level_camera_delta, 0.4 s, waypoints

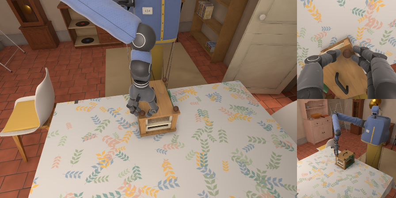R -28 585 459, 0 100 0, -94 0 35, 32, tips 0 -28 176, 15 26 178, -15 26 178. Base. Camera 785, 0 73 68, 100 0 0

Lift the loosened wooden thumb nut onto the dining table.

R498500500500587500501t500500500i500500500m500500500 B500500500
